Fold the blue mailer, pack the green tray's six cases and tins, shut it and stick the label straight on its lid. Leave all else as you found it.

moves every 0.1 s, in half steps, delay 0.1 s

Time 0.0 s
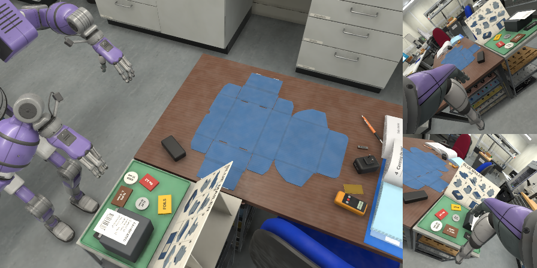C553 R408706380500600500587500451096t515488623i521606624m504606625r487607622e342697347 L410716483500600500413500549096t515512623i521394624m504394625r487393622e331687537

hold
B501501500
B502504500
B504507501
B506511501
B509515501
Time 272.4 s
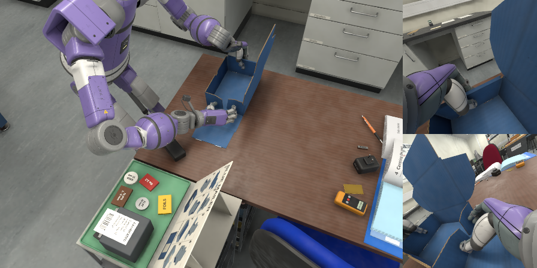C553 R513746464532544584593501464056t514510624i521582625m504581625r488582622e424693391 L538746524527594480452496413004t515474622i525455624m504455625r488456620e473718572

R508500517t501509499i500495500m500498500
R508500517t501503499i500499500 Li497512494m499506497r501502499
R508500519t500499500m500501500
R508500517t500496500i501502500
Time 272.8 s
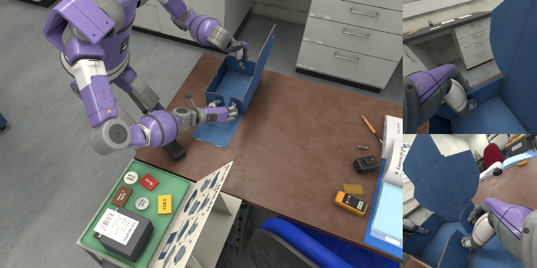C553 R514746468532544584593501464044t515520624i520577625m504579625r488582622e427693392 L538746524528594480451496413004t515473622i521454624m504455625r488455621e473718572

R508500517 Lm502512492r499499500
R506502519t500497500i500502500 Lm503513491
R506502519t501497500i500502500
R506500515 Li500510495m501509494r501502499
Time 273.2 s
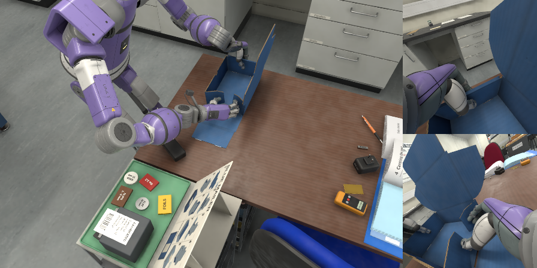C553 R516746471532544584593501464049t515516624i521579625m504580625r488582622e430694393 L538746524528594480451496413004t514473622i519454624m504455625r487454621e473718572

hold
Lt500477492m501508495
R500500502 Li502512495m500509495r500499501
Rm500501500
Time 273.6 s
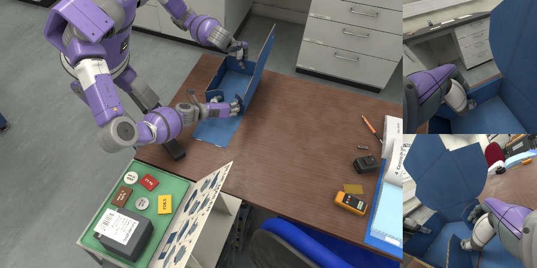C553 R516746473532544584593501464051t515515624i521580625m504580625r488582622e432694394 L538746524528594480451496413004t514473622i518454624m504454625r488455621e473718572

Rt500498500i500501500 Lm501511493
R504500504t500496500i500504500m500503500r500502500 Li501511495m500508495r500503498
R503500506t500491500i500508500m500507500r500506500 Lm500507496
Rt501489500i500510500m500509500r500509500
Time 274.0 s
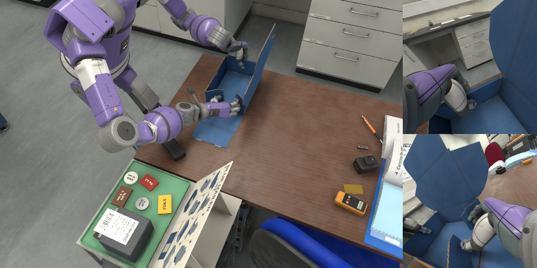C553 R517746473532544584593501464056t514512624i521582625m504584625r487584622e432694394 L538746524527594480451496413004t515473622i523455624m506455625r488455620e473718572

R502500502t501490500i500509500 Li496512494m500508495r500499501
Rt501492500i500507500m500506500 L500502498m497505498
Rt501494500i500505500 Lm499506497
Rm501504500 Li497511495m502511493r501503499
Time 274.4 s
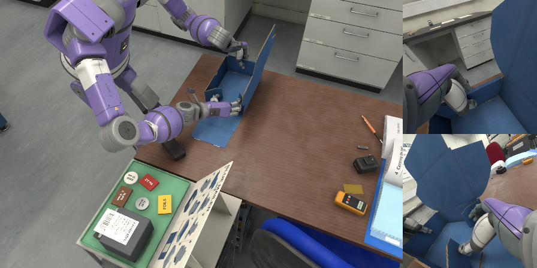C553 R517746474532544584593501464073t515503624i521591625m504590625r487591622e433694394 L538746524527594480452496413004t515473622i522454624m503454625r488454621e473718572

Rt500496500
Ri501502500 Li498513494m500509495r500500499
Ri501501500
Rt500499500 Lm501510494r499499500
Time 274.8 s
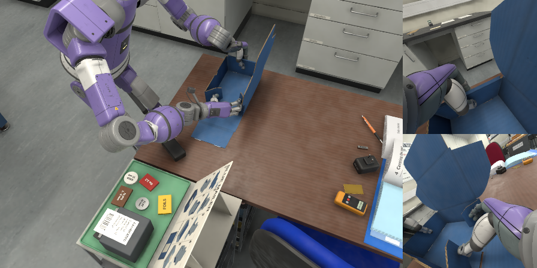C553 R517746474532544584593501464077t515501624i521593625m504592625r487591622e433694394 L538746524527594480451496413004t515473622i519454624m504455625r488455621e473718572

R500500502t500501500m500501500 Li500510495r500502499
R501500506t500498501i500503501m500504501r500504500
R501500512t500492500i500507500m500509500r500509500
R501500510t500489499i499508500m500513500r500514500 Lt499477492i499512494m502512492r500499501
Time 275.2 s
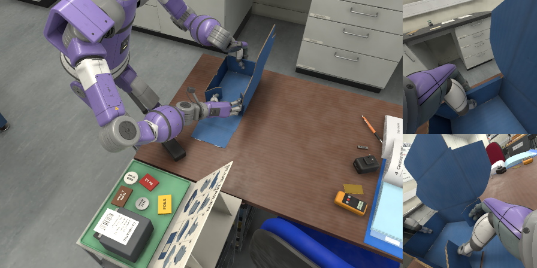C553 R517746474533544584593501463082t515499625i522596626m504595626r487595622e433694394 L538746524527594480451496413004t515473622i520455624m503455625r488455620e473718572

Rt500488498i500509498m500512499
Rt500489497m500510499r500507499
Rt501491497i500503499m500508499 Li499510495m501509495r501503499
Rt501493498
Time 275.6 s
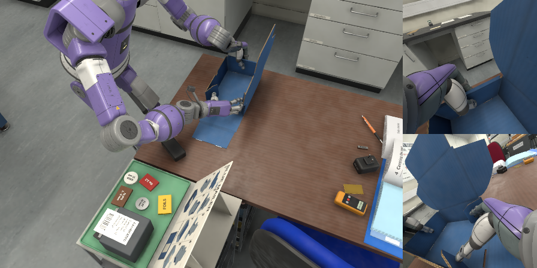C553 R517746475532544584593501464096t515488623i521602625m504606626r487607622e434694395 L538746524527594480451496413004t515473622i520454624m504455625r488454621e473718572

Lt498481494i500509496m501508496
Rt500496498 Lt499479493i501513494m501510493r499499500
Lt499477492i500513494m502512493
Rt500498499 Lm503513492
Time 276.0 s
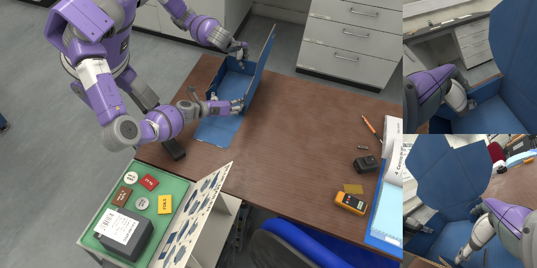C553 R517746475532544584593501464096t516485622i521605624m504608625r487607621e433694395 L538746524527594480451496413004t515473622i520454624m504455625r488455621e473718572

Rt500500499m499502499 Lt498478492i499511495m501510494r501502499
Rt500502501
Rt500503501m499501499 Lm501509494
Rt500504502 Lt498477492i494512494m500508495r500499500
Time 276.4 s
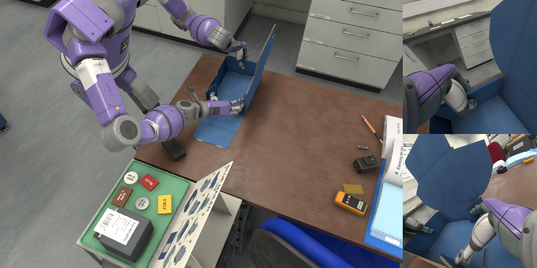C553 R517746475532544584593501464096t515486622i521605624m504608625r487607621e433694395 L538746524527594480452496413004t515474622i525455624m505456624r488456620e473718572

Rt500505502
Rt500504501
Rt500503501m500501500 Li497511495r500501499
hold
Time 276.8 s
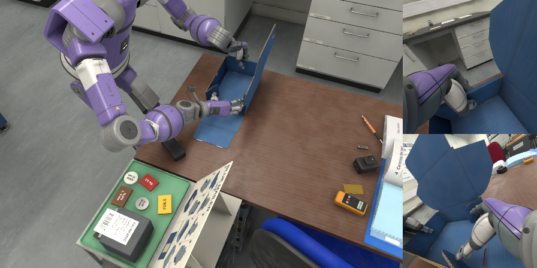C553 R517746475532544584593501464096t515493624i521605624m504607625r487607621e433694395 L538746524527594480451496413004t515474622i521454624m504455625r488455620e473718572

hold
Rt500499499 Lt499477492i496513494m501510494r500498501
Rt500498499
Rm501500500 Li496512494m501509495r500501500
